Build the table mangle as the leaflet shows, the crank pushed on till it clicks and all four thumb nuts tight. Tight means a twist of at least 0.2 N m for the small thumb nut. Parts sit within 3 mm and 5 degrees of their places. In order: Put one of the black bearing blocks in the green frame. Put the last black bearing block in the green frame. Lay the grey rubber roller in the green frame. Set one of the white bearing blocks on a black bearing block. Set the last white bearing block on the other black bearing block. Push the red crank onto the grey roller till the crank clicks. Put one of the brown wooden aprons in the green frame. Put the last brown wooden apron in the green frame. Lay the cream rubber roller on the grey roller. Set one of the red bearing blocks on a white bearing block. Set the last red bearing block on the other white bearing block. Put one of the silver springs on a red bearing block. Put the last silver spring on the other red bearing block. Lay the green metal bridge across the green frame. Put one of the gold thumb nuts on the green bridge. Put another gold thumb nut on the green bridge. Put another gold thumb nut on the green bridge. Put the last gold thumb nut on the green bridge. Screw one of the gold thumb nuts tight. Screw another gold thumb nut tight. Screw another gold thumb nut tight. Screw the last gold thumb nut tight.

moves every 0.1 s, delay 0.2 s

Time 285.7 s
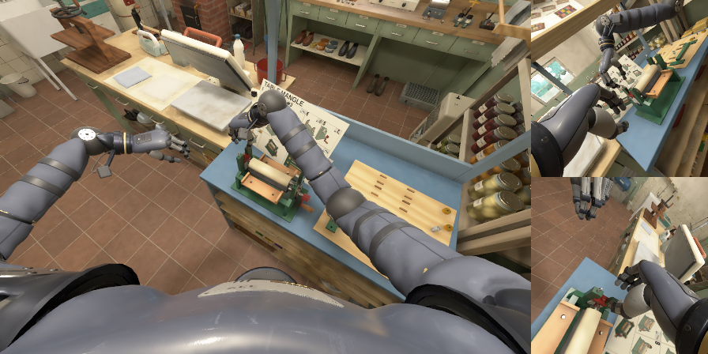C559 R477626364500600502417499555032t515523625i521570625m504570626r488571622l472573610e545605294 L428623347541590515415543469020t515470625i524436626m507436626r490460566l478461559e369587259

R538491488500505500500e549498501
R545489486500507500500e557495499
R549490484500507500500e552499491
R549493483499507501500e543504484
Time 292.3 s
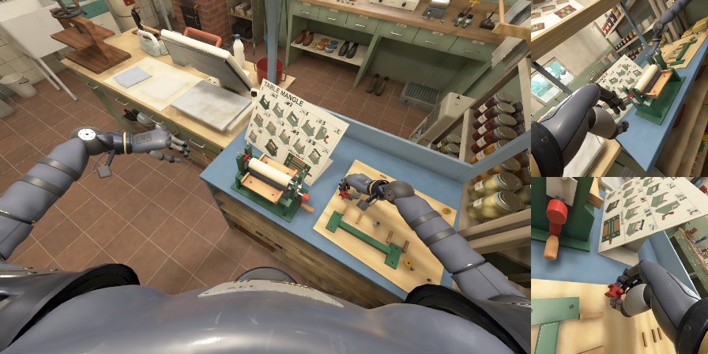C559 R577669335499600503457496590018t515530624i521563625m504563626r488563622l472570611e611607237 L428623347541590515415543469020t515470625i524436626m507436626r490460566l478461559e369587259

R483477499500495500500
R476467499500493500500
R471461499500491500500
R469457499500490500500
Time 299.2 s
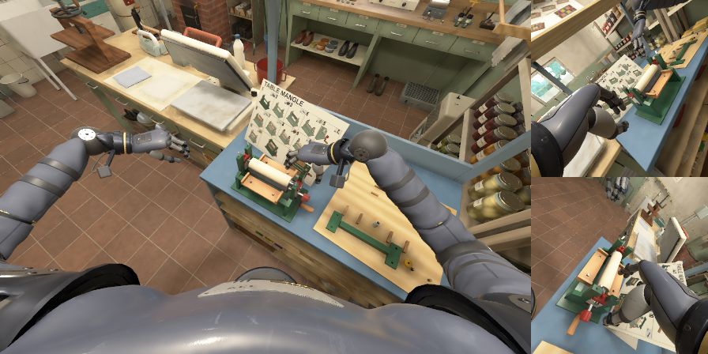C559 R530626332496600505420494560079t515502625i524594626m506597625r490540566l479539560e605607261 L428623346541590515415543469020t515470625i524436626m507436626r490460566l478461559e369587259

R542502485499529500500t500513500i500488500m500488500
R542505486499529500500t500513500i500488500m500488500
R542508487499529500500t500509500i500490500m500488500
R542511487499529499500t500502500i500498500m500498500r500500499
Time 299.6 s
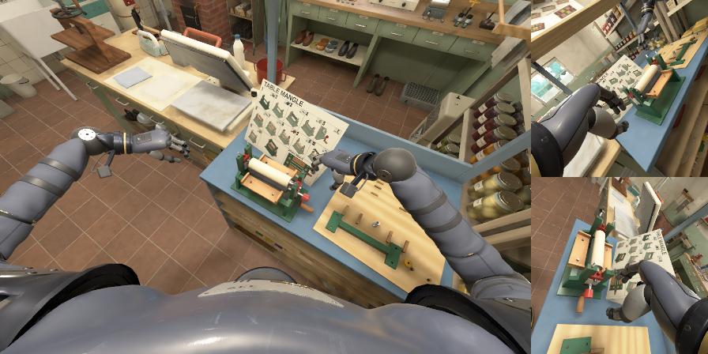C559 R547627326497600505452495587052t515515625i524581625m506583625r490540566l479539560e612605244 L428623347541590515415543469020t515470625i524436626m507436626r490460566l478461559e369587259

R542515486499529499500i500498500m500498500
R543518486499529500500t500501500i500498500m500499500
R543521486498529500500t500506499i500495500m500495499r500501499l500500499
R542526486498529499500t500501500i500499500m500499500r500501500l501500500
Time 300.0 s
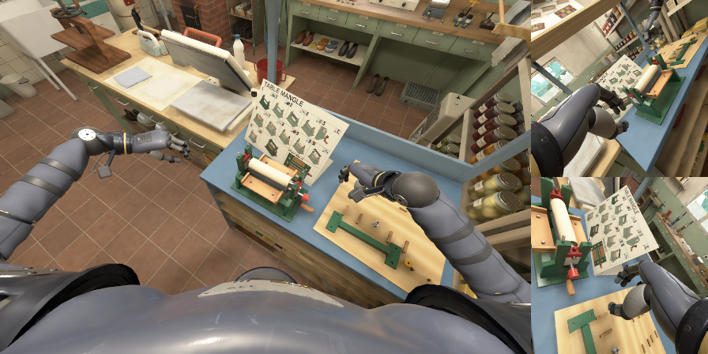C559 R566632319499600504494496600041t515519625i524575625m506576625r490540566l479539560e614604227 L428623347541590515415543469020t515470625i524436626m507436626r490460566l478461559e369587259

R542530486499529499500t500506499i500497499m500497499l500500499
R541532486499528499500t500498500i500501500m500499500r500500501l500500501
R540534487498528500500m500499500
R539536488498527500500
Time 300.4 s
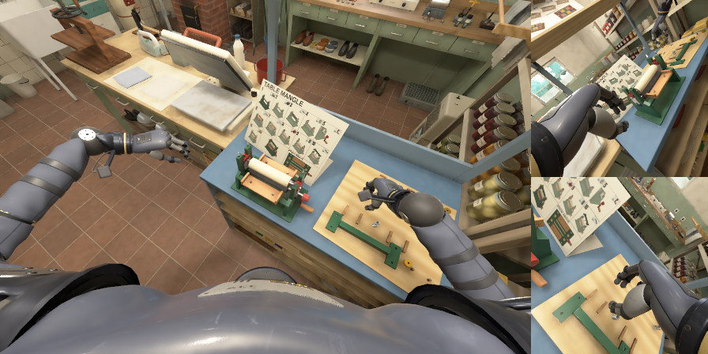C559 R585644313500600503537498593033t515524624i524571625m506573625r490541565l479539559e607607214 L428623347541590515415543469020t515470625i524436626m507436626r490460566l478461559e369587259

R538537488499526499500
R529534490499520499500
R514528495499510500500
R504519498500504500500
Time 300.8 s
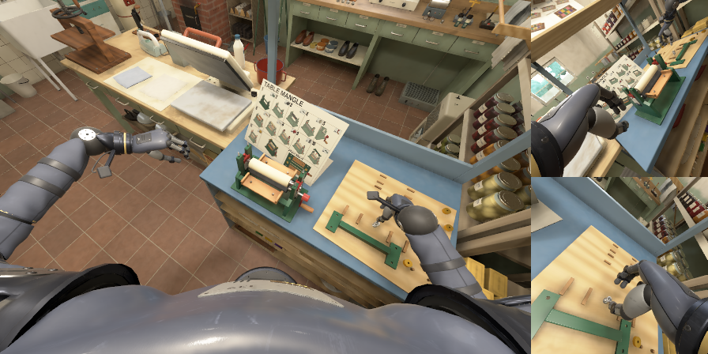C559 R602659307500600501570499571036t515521624i524572625m506572625r490540566l478539560e597613209 L428623347541590515415543469020t515470625i524436626m507436626r490460566l478461559e369587259

R501509500
hold
hold
hold
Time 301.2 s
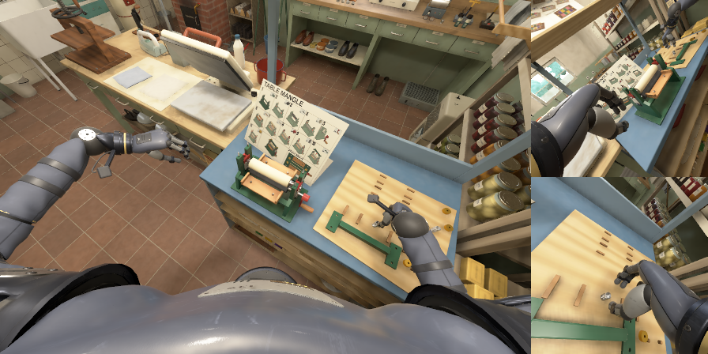C559 R604666307500600501574500567036t515521624i524572625m506572625r490540566l478539560e595614209 L428623347541590515415543469020t515470625i524436626m507436626r490460566l478461559e369587259

R499507500499500500500
R499515500
R499521500
R500521500
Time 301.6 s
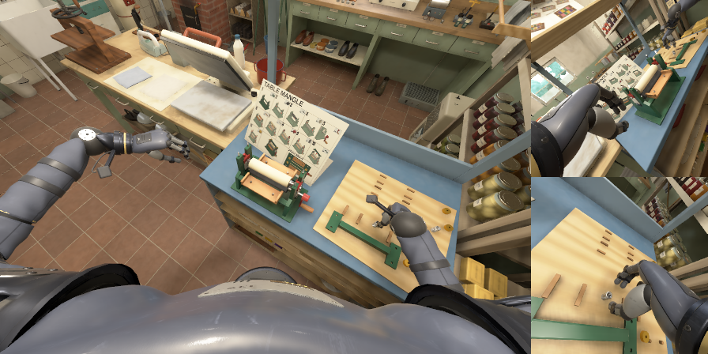C559 R604669307500600500574500567036t515521624i524572625m506572625r490540566l478539560e594615209 L428623347541590515415543469020t515470625i524436626m507436626r490460566l478461559e369587259

R500517500500499500500
R500512500
hold
R500501500
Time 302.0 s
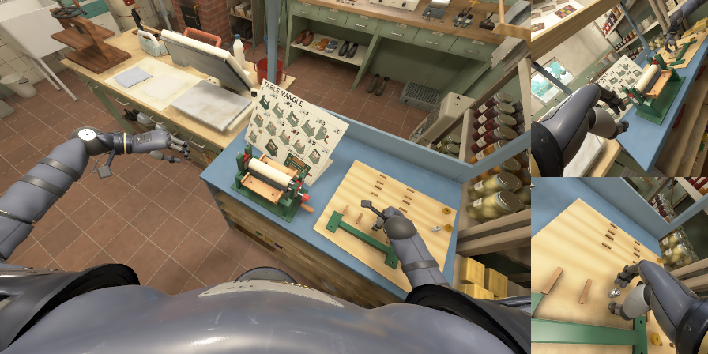C559 R604676306500600499574501567036t515521624i524572625m506572625r490540566l478539560e592616210 L428623347541590515415543469020t515470625i524436626m507436626r490460566l478461559e369587259

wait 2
Rt500504500i500495500m500496500
hold
Rt500504500i500495500m500496500
Rt500504500i500495500m500496500
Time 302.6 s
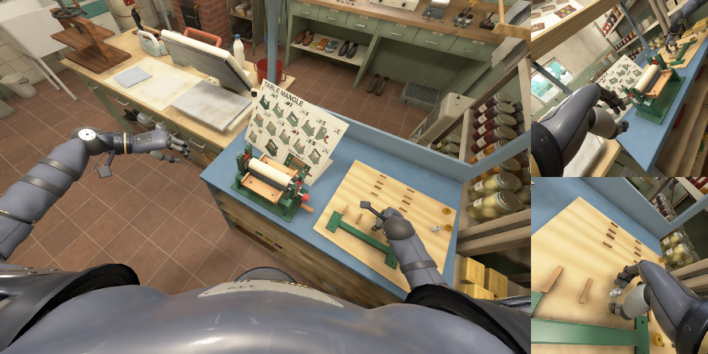C559 R604677307500600500574500567030t515524624i524569625m506569625r490540566l478539560e591617210 L428623347541590515415543469020t515470625i524436626m507436626r490460566l478461559e369587259

Ri500495500m500496500
Rt500503500i500495500m500496500
Rt500504500i500495500m500496500
Ri500495500m500496500
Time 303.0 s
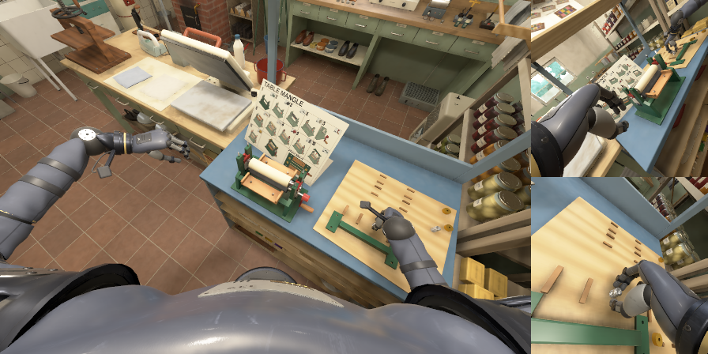C559 R604677307500600500574500567021t515528624i524563625m506565625r490540566l478539560e591617210 L428623347541590515415543469020t515470625i524436626m507436626r490460566l478461559e369587259

Rt500504500i500494500m500496500
Rt500504500i500494500m500496500
Rt500504500i500494500m500496500
Rt500499500i500499499m500495500
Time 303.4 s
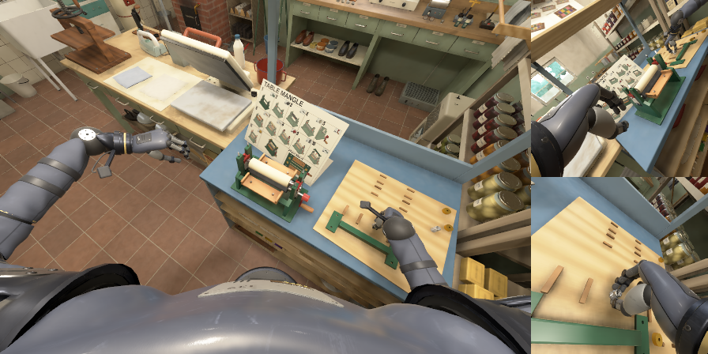C559 R604677307500600500574500567013t515531624i524558626m506561625r490540566l478539560e591617210 L428623347541590515415543469020t515470625i524436626m507436626r490460566l478461559e369587259

R500496500t500503499i499497499m500499499e504498500
R500488500t501509497i499496498m500498498r500500498l501500498e506497499
R500481500t501514496i499495498m500498498r500500497e506496499
R500476500t501510498l501500497e507495499
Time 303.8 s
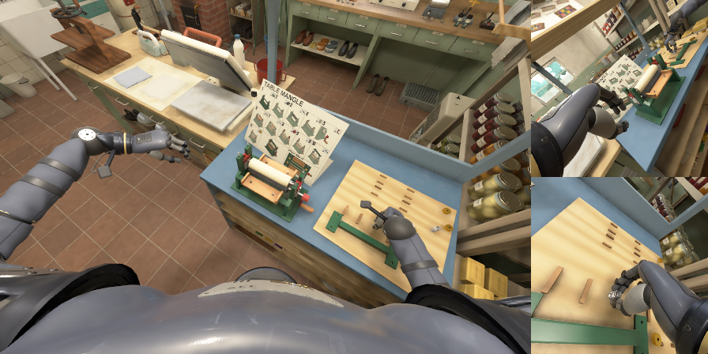C559 R604674307500600500574500567010t515532624i524555626m506559625r490540566l479539560e593616209 L428623347541590515415543469020t515470625i524436626m507436626r490460566l478461559e369587259

R500480500m500496499r500500497l501500497e506496500
R500491499t501508498r500500497e503498500
Rr500500497l500500498
Rt501509497m500496498r500500497l500500498
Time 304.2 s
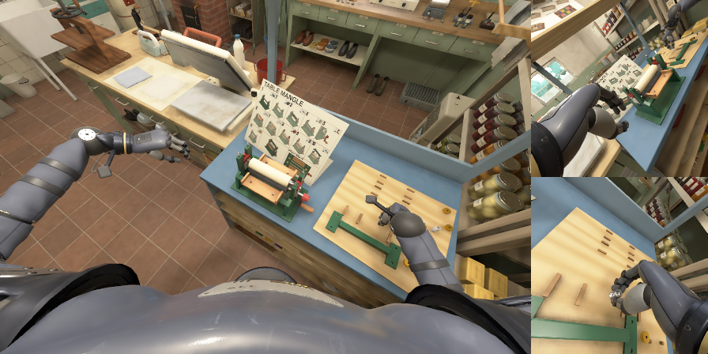C559 R604667307500600500574500567009t515533624i524555625m506559625r490540562l479539556e595614209 L428623347541590515415543469020t515470625i524436626m507436626r490460566l478461559e369587259

Rl500500498
R494495503500498500500t501510497m500495498r500501497l500501498
R484485508500494500500i498494498l500501498
R474477512500489500500
